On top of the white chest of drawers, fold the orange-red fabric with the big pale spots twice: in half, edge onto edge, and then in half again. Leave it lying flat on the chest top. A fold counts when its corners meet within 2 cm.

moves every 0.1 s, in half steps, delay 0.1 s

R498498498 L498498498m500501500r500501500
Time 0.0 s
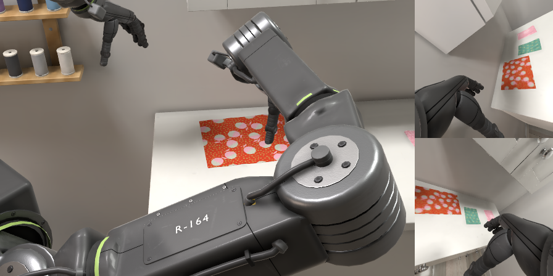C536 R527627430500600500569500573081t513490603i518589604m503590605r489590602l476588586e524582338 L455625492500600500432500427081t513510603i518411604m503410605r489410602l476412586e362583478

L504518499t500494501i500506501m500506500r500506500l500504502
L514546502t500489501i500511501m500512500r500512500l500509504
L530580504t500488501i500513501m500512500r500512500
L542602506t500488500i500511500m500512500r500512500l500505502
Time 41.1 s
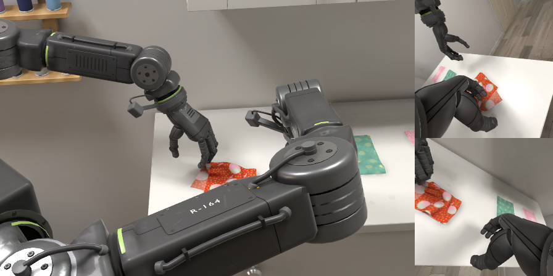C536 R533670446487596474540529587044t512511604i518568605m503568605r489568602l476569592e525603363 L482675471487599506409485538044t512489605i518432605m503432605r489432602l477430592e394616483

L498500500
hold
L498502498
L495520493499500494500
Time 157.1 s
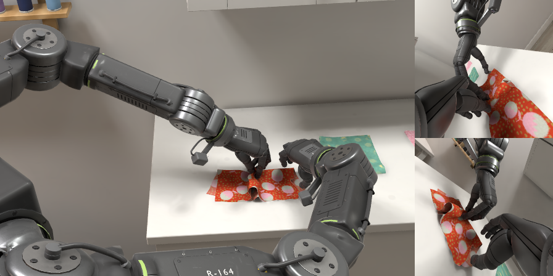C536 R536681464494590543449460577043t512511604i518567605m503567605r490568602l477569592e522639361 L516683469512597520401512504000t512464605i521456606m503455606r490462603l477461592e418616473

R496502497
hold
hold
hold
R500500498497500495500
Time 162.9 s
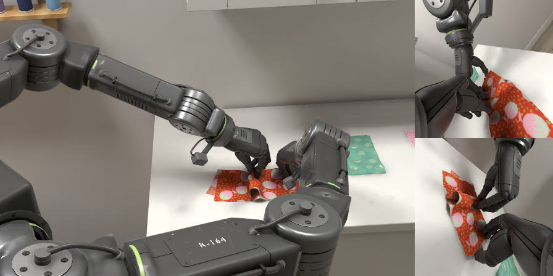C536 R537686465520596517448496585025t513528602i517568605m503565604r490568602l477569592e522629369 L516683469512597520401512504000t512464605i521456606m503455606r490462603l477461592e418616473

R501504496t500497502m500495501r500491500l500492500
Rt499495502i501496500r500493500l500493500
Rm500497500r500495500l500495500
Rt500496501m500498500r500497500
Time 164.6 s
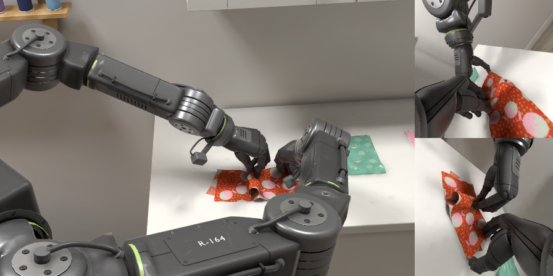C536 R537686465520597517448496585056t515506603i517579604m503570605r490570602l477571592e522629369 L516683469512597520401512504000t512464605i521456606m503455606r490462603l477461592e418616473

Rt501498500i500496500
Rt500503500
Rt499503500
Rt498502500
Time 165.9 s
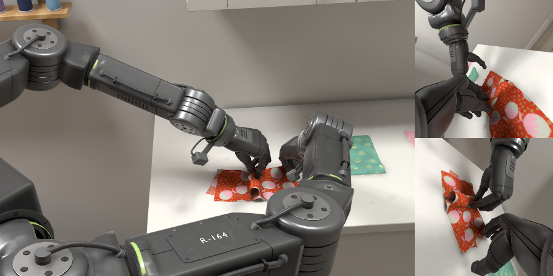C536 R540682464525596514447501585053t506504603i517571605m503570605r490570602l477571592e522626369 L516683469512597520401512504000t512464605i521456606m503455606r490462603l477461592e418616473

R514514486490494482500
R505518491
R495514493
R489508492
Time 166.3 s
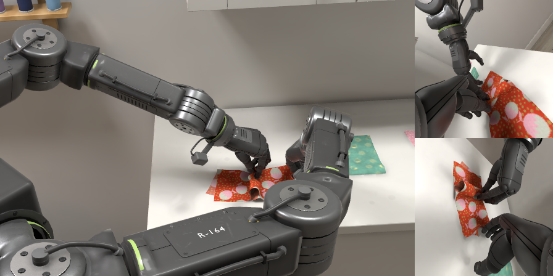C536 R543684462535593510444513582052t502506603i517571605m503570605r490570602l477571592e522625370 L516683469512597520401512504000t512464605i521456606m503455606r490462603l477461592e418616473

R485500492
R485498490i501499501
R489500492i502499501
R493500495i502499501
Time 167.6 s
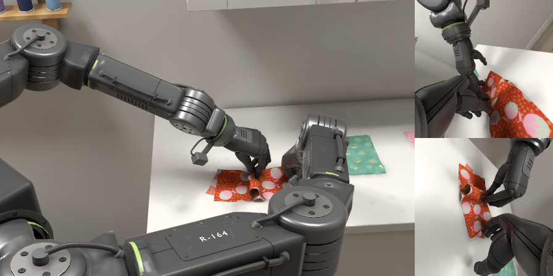C536 R542685460535593510444513582053t502506603i518574603m503570605r490570602l477571592e523625368 L516683469512597520401512504000t512464605i521456606m503455606r490462603l477461592e418616473

R501492492i500497502
R501492492
R503492494
R503492494
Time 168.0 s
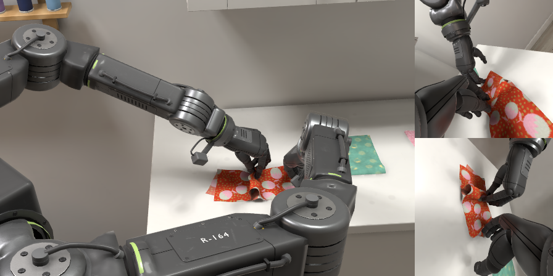C536 R542684459535593510444513582052t502506603i517572605m503570605r490570602l477571592e524625367 L516683469512597520401512504000t512464605i521456606m503455606r490462603l477461592e418616473

R505492495
R505494493
hold
R501498496
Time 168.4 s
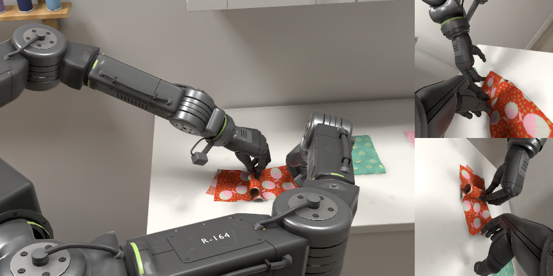C536 R543683458535593510444513582052t502506603i517571605m503570605r490570602l477571592e524624366 L516683469512597520401512504000t512464605i521456606m503455606r490462603l477461592e418616473

hold
hold
R499500496
R499500492
R499500490
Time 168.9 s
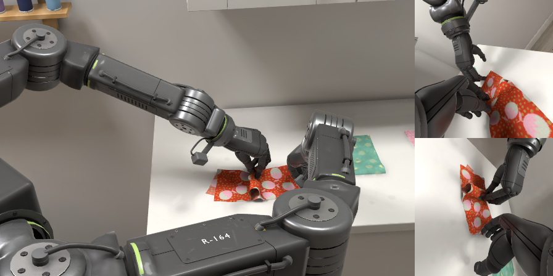C536 R544683458535593510444513582052t502506603i517571605m503570605r490570602l477571592e524624366 L516683469512597520401512504000t512464605i521456606m503455606r490462603l477461592e418616473

R501500490
R503500490e500496498
R503502492
R503500494
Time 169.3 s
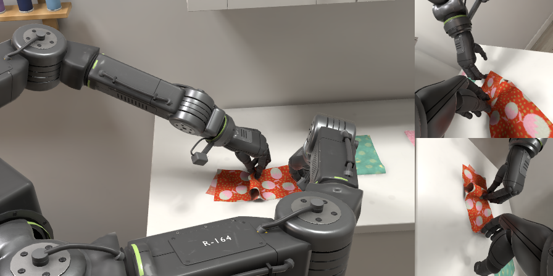C536 R544684456535593510444513582052t502506603i517571605m503570605r490570602l477571592e525624364 L516683469512597520401512504000t512464605i521456606m503455606r490462603l477461592e418616473

hold
R498498498
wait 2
R498500498
R501502496
R503506496
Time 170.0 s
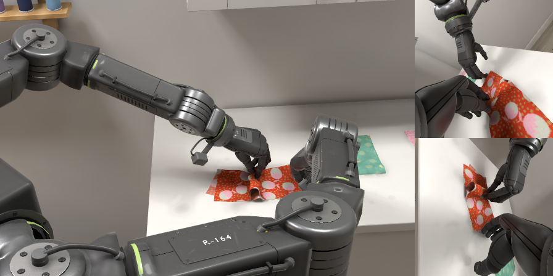C536 R545684456535593510444513582052t502506603i517571605m503570605r490570602l477571592e525624364 L516683469512597520401512504000t512464605i521456606m503455606r490462603l477461592e418616473

R505506495
R505504495
R505504495
R505504495i500498500
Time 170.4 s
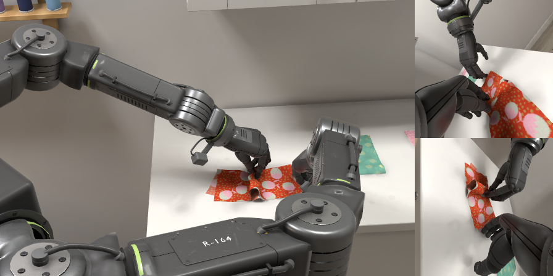C536 R546685455535593510444513582052t502506603i517572605m503570605r490570602l477571592e525625364 L516683469512597520401512504000t512464605i521456606m503455606r490462603l477461592e418616473

R505504495i501497500
R505504497i501495500
Ri501493500
Ri501492501
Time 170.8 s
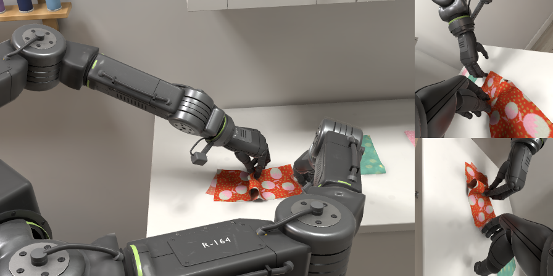C536 R547685455535593510443512582052t502506603i518572605m503570605r490570602l477571592e525625364 L516683469512597520401512504000t512464605i521456606m503455606r490462603l477461592e418616473

Ri501492501
Ri501494501
Ri501496500 Lt503480493i496511496m501508497l500499500
R501504496i500500499 Lt502488496i497505498m500502498r499494500l499495501
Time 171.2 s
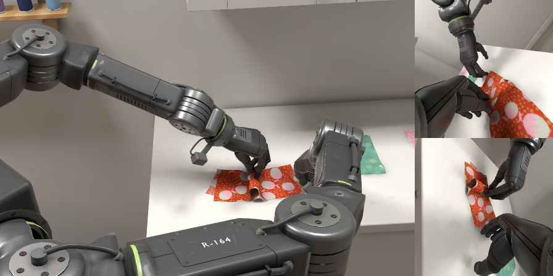C536 R547685455535593510444512582050t502506603i518568606m503570605r490570602l477571592e525625364 L516683469512597520401512504000t512464605i520456606m503455606r490462603l477461592e418616473

Ri500502499 Lt501505499i498494500m500493499r499487501l498486501
Ri500504499 Lt502514499i499486499m500486499r500481500l499482500
Ri500505499 Lt502517498i499483499m500486499r500486500l501483499
Ri500506500 Lt501514499i500486499r501492499l501491499
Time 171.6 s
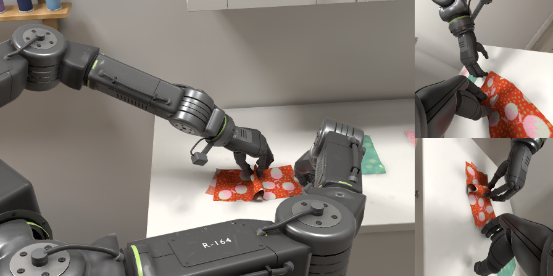C536 R547685455535593510444512582051t502506603i517570605m503570605r490570602l477571592e525625364 L516683469512597520401512504012t513472605i518449607m503446605r489447603l475445592e418616473

Lt500506500i500494499m500497500r500495499l501495500
R498502500i501504501 Lr500497500
Ri501502501 L498500500r500498500l501499500
Ri502500502 Li500501500
hold
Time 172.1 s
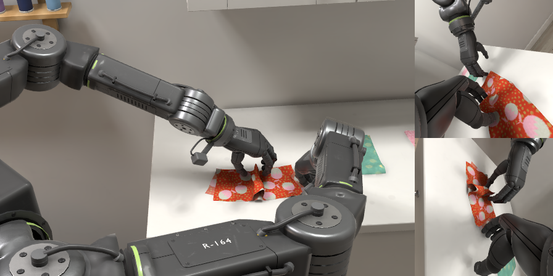C536 R547685455535593510443512582052t502506603i518571606m503570605r490570602l477571592e525625364 L516683469512597520401512504029t513481605i518440605m503440605r489440602l477438592e418616473

hold
Ri501502500
Ri501503498
Ri501507497 L498498500
Ri501508497 L498492500
L498486500
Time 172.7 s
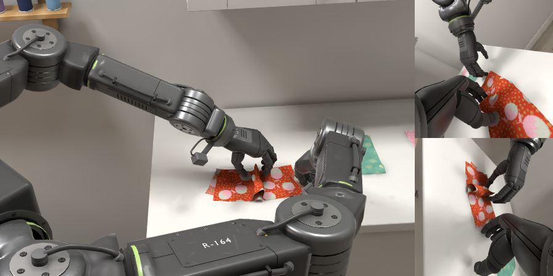C536 R547685455535593510444512582052t502506603i518571604m503570605r490570602l477571592e525625364 L516683469512597520401512504028t513481605i518440605m503440605r489440602l477438592e418616473

Ri500505500 L498474500
Ri500499502 L496466499498498498500e500476502
Ri499492502 L494454499490490497500
Ri500492502 L490450499482480495500
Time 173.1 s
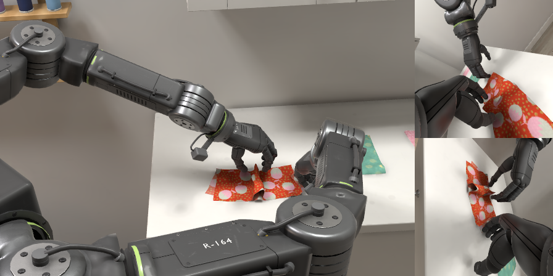C536 R547685455535593510444512582053t502506603i518573604m503570605r490570602l477571592e525625364 L516679469512597520401512504028t513481605i518440605m503440605r489440602l477438592e418614474

Ri500492502 L484452500476472496500
Ri501493502 L480462499474470496500
Ri501496501 L484476500480480497500
Ri502499500
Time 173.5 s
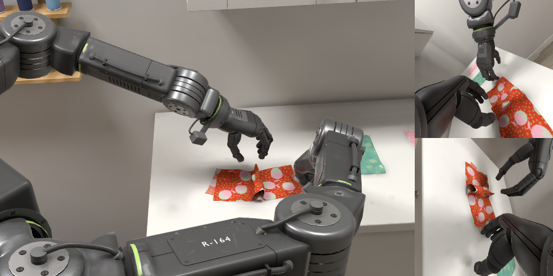C536 R547685455535593510443512582050t502506603i517568607m503570605r490570602l477571592e525625364 L514671468513599509402514487028t513481605i518440605m503440605r489440602l477438592e413611476

Ri502503498
Ri503508498 L500500498500498500500
Ri503508497
Ri503508497
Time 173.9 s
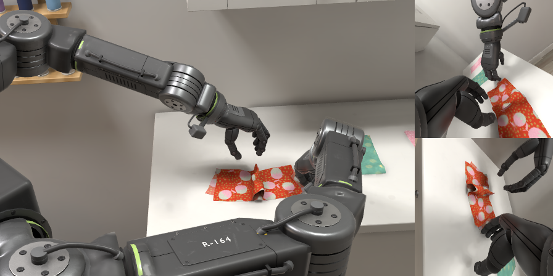C536 R547685455535593510444512582051t502506603i518570605m503570605r490570602l477571592e525625364 L513670469513599506402514484028t513481605i518440605m503440605r489440602l477438592e413611476

Ri502506499
Ri500503501
Ri498494502
Ri498492502 L496498499
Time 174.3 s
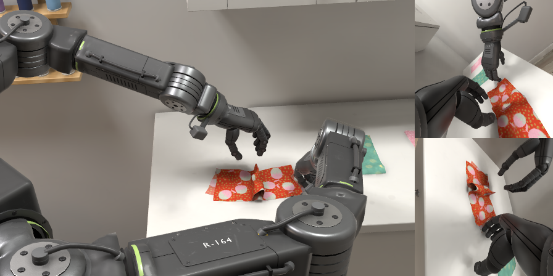C536 R547685455535593510444512582053t502506603i519574603m503570605r490570602l477571592e525625364 L513670468513599507402514483028t513481605i518440605m503440605r489440602l477438592e413611476

Ri498492502
Ri499492502 L496500501
Ri500495502
Ri501499501 L498500500
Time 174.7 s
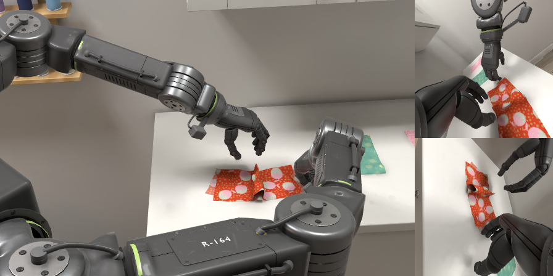C536 R547685455535593510443512582050t502506603i516568606m503570605r490570602l477571592e525625364 L513670469513599507402514483028t513481605i518440605m503440605r489440602l477438592e413611476

Ri503503499
R500504498i505508498
Ri506507498 Lt503498500i500496501m500499500
Ri506507497 Lt523488498i501480500m500489503r500496501
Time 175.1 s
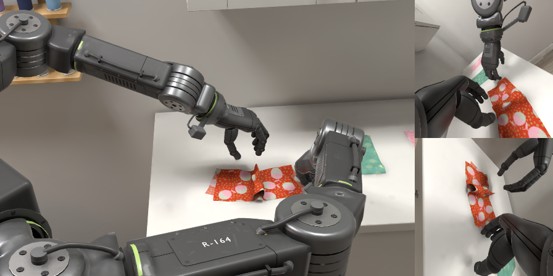C536 R547685455535593510444512582051t502506603i517569606m503570605r490570602l477571592e525625364 L513670469513599507402514483028t513481605i518440605m503440605r489440602l477438592e413611476

Ri504508498 Lt540471488i503461493m500466501r499481501l497493499
Ri501507499 Lt539456474i504453482m500451493r498463497l494482496
Ri497503501 Lt517449464i504463479m501450482r497453486l492470489
R496502499i495496502 Lt496458469i502479484m501469484r497463483l493471485
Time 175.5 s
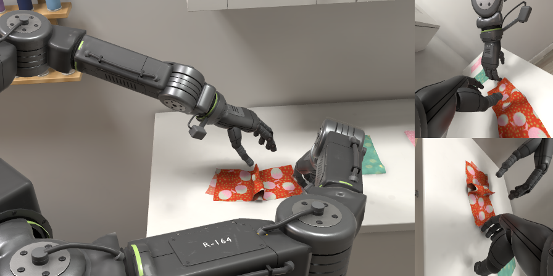C536 R547685455535593510444512582053t502506603i521573603m503570605r490570602l477571592e525625364 L513670468513599507402514483038t553455594i520402599m503407607r488420604l474430591e413611476

Ri494492502 Lt491477481l496481487
Ri495492502 Lt495493494i500498498m500498498
Ri498492502 Lt497503505i501505505m500520512r500507505l500499499
Ri502497501 Lt493509512i502514512m500567509r502542515l501516510
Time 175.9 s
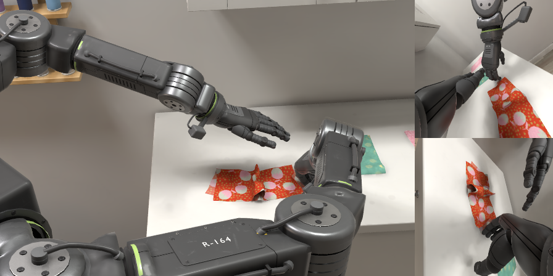C536 R547685455535593510443513582050t502506603i514568605m503570605r490570602l477571592e525625364 L513670469513599507402514483024t552416563i522382584m504377591r486383587l467401576e413611476

Ri506502500 Lt485514514i502518514m501585475r505578495l509553507
Ri507506498 Lt479515510i501519512m501562452r506571460l513565479
Ri508507498 Lt483508505r501540452l510546460
Ri508507497 Lt492504501i500507503l506514467
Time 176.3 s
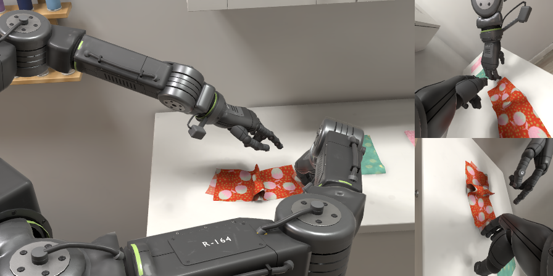C536 R547685455535593510444512582050t502506603i517567606m503570605r490570602l477571592e525625364 L513670469513599507402514483000t536429578i524400598m505464575r491461583l475454581e413611476

Ri507510498 Lt498502500i500503501m500500494l502500485
Ri503510500 Lt500502500m500499495r500499495
Ri496504501 L507504497499498506500r500499496
Ri493497502 L517516496500494516500l501500499
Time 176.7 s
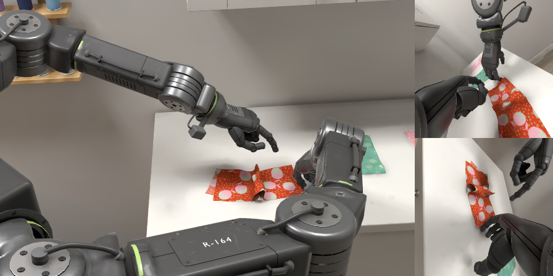C536 R547685455535593510444512582052t502506603i523572603m503570605r490570602l477571592e525625364 L513670469513599507402514483000t528433579i524407602m505466555r491469552l481469547e413611476

Ri493493502 L525530496498490526500
Ri493492502 L523540495498488530500
Ri496492501 L517544494497488532500
Ri500497501 L511546496500488530500
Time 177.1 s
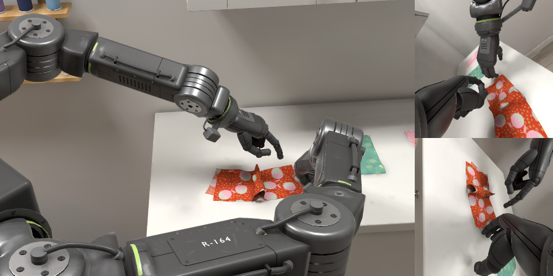C536 R547685455535593510443513582050t502506603i514568606m503570605r490570602l477571592e525625364 L516675468501600506402502479000t528434579i524408602m505466553r491468550l482469546e421612472

Ri505503500 L505542497500490526500
Ri507508499 L500536498
Ri507508498 L498526498
Ri508507498 L498518500
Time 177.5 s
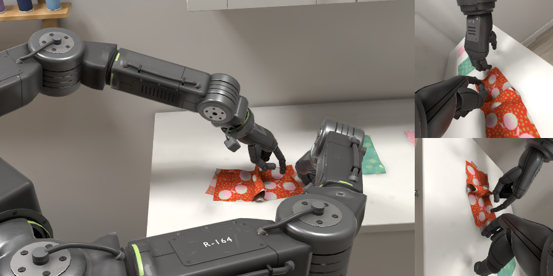C536 R547685455535593510444512582050t502506603i516567606m503570605r490570602l477571592e525625364 L517682468484599505405486473000t528434579i524408602m505466553r491468550l482469546e429615465

Ri508509498 L498512500
Ri506509499
Ri502507501
Ri496500502
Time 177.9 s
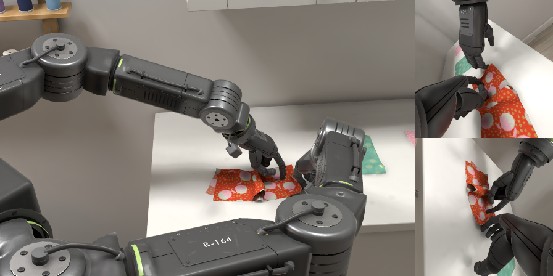C536 R547685455535593510444512582052t502506603i522572603m503570605r490570602l477571592e525625364 L517685468484599505405486473000t528434579i524408602m505466553r491468550l482469546e429617464

Ri493494502
Ri493492502
Ri493493501
Ri496497501
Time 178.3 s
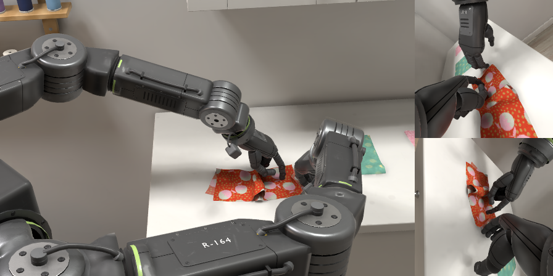C536 R547685455535593510443512582050t502506603i516568606m503570605r490570602l477571592e525625364 L517685468484599505405486473000t528434579i524408602m505466553r491468550l482469546e429617464

Ri501502500
Ri507508499 L498498498
Ri507508498
Ri508507498
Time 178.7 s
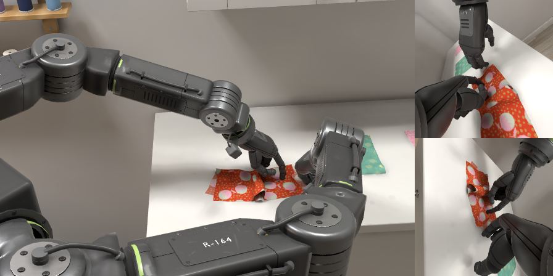C536 R547685455535593510444513582050t502506603i514567606m503570605r490570602l477571592e525625364 L517685468484599505405486473000t528434579i524408602m505466553r491468550l482469546e429617464

Ri508508497
Ri508508499 L498500500
Ri504507501
Ri498498502
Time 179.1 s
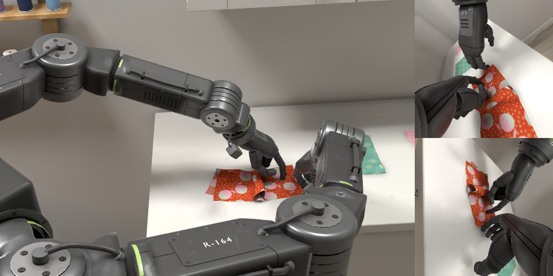C536 R547685455535593510444512582053t502506603i522573603m503570605r490570602l477571592e525625364 L517685467484599505405486473000t528434579i524408602m505466553r491468550l482469546e430617464

Ri494493502
R502502498i493492502
R509496495i493492501
R515480482i495496501 L498498500
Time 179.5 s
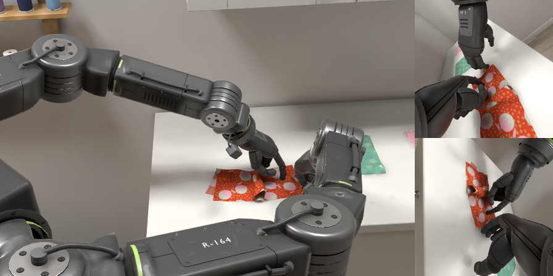C536 R547685455535593510443512582050t502506603i517568606m503570605r490570602l477571592e525625364 L517685468484599505405486473000t528434579i524408602m505466553r491468550l482469546e430617464

R517462468i499502500
R511464469i503506499
Ri504506499
R499492494i503504499
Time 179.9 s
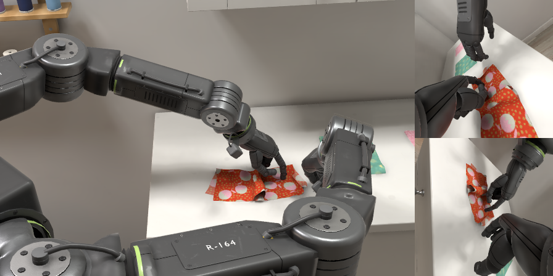C536 R550681451535593510444513582050t502506603i514567606m503570605r490570602l477571592e526623360 L518685468484599505405486473000t528434579i524408602m505466553r491468550l482469546e430617464

Ri502502500
hold
Rt502500501
Rt512505502i501507499m500503501
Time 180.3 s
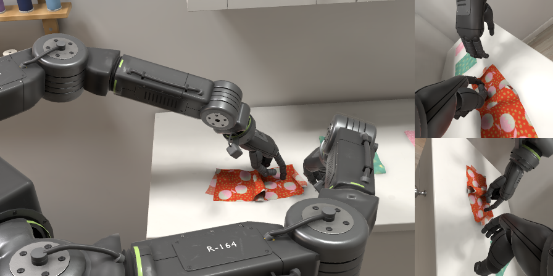C536 R550680450535593510444513582052t502506603i517571605m503570605r490570602l477571592e527622359 L518685468484599505405486473000t528434579i524408602m505466553r491468550l482469546e430617464

Rt537522500i502520496m500512501r499508500l499503499
Rt550542488i503535488m500533498r498521499l496509497
Rt541557470i504536482m500545488r497535491l492522489
Rt508561460i503527481m501542480r497536485l491526482
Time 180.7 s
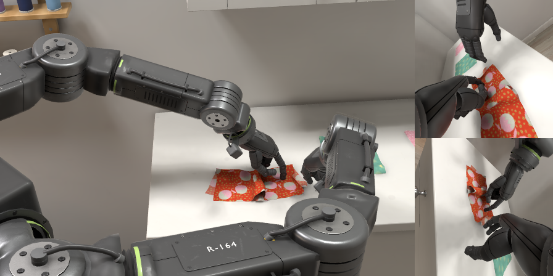C536 R550680450535593510444513582051t539525603i519592601m503585607r489580603l476575591e527622359 L518685468484599505405486473000t528434579i524408602m505466553r491468550l482469546e430617464

Rt492543468i502514488r498528482l494519485
Rt490522482i501506494
Rt496506496i501499501m500498503r499505495
Rt496496506i501491508m500466518r500487509l500495505
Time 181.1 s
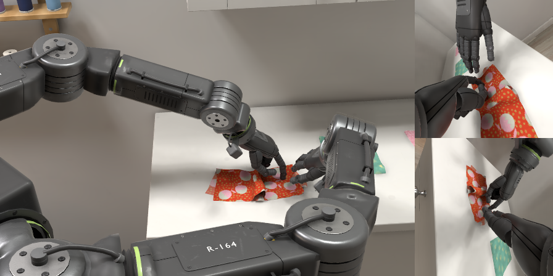C536 R550680450535593510444513582025t551585563i522619583m504627587r486619585l467601574e527622359 L517685468484599505405486473000t528434579i524408602m505466553r491468550l482469546e430617464

Rt491488514i501480516m500422507r503441516l504467515
Rt484483514i501478515m501415467r506415486l512436499
Rt483487509m501446451r506433457l513439470
Rt488492504i500491504r503471455l504466459
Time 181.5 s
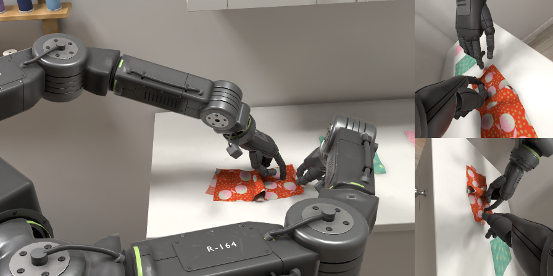C536 R550680450535593510444513582000t540575576i524601598m504549594r489560598l477565588e527622359 L518685468484599505405486473000t528434579i524408602m505466553r491468550l482469546e430617464

Rt493496501m500499488l504493475
Rt497497501m500500494l503501490
Rt500498501m500501496r500501495
R494500499499508506500t500498501l501501497
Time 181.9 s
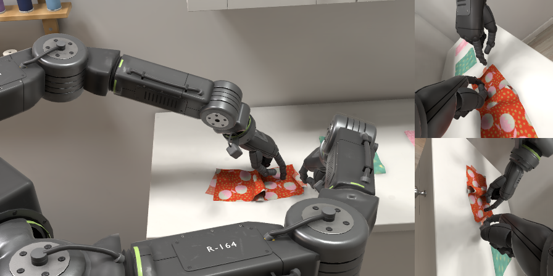C536 R550680450535593510444513582000t527567579i524592601m505533557r492531553l481531548e527622359 L518685468484599505405486473000t528434579i524408602m505466553r491468550l482469546e430617464

R490502499500516512500t500499500
R488504500499526520500
R486506500498530526500
R486508500498534528500
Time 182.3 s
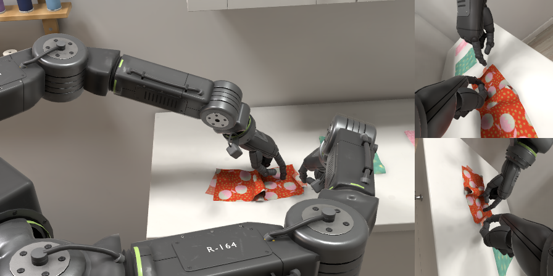C536 R549680450530595507449510586000t527566579i524592601m505534554r492532550l482532546e527623359 L518685468484599505405486473000t528434579i524408602m505466553r491468550l482469546e430617464

R486510500500536530500
R486510500500536530500
R488510498500536528500e499504504
R490508499498530524500 Le503496496
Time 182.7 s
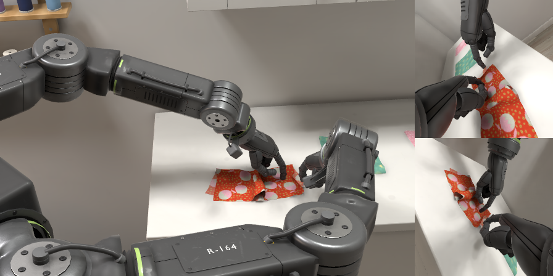C536 R546683450512599501469502595000t527566579i524592601m505534554r492532549l482532545e526625359 L518685468484599505405486473000t528434579i524408602m505466553r491468550l482469546e430617464

R492508499499526520500
R494512499500516514500
R494520499
R498518498 Li500500501
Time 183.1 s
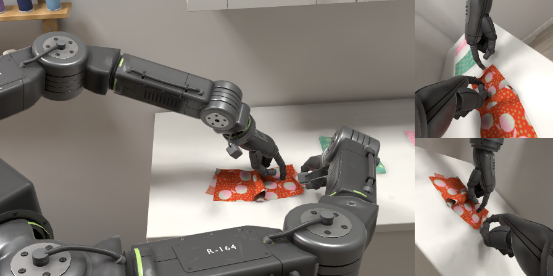C536 R545684450501600500482500598000t527566579i524592601m505534554r492532549l482532545e526625359 L517685468484599505405486473000t528434579i524408602m505466553r491468550l482469546e430616464

R501512496
R501506494
R503504492 Li500501500
R503502492 Li500500499
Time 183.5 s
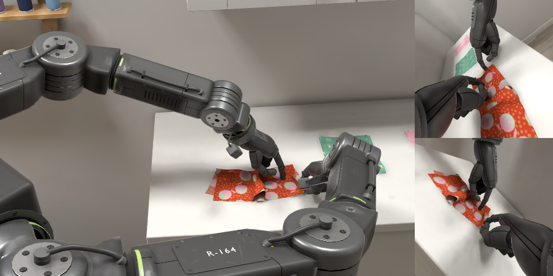C536 R546687450500600500483500599000t527566579i524592601m505534554r492532549l482532545e526626359 L517685468484599505405486473000t528434579i524407602m505466553r491468550l482469546e430616464

R503500494
R501500496i500499501
hold
hold
